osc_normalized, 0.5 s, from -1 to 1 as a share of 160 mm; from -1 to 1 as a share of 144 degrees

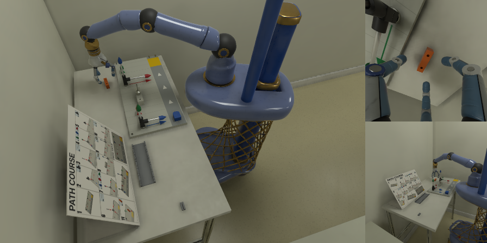R 691 -50 64, -1 0 -100, 92 40 -1, 77, tips 0 -53 147, 38 22 147, -37 22 147. Base. Camera 171 920 868, 5 -64 -77, -100 -7 -1

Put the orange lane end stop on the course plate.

[-0.003, 0.002, -0.012, 0.000, 0.000, 0.000, 0.33, 0.000, 0.107, 0.000, -0.050, -0.026, 0.000, 0.037, -0.025, 0.001, 0.000, 0.000, 0.000]
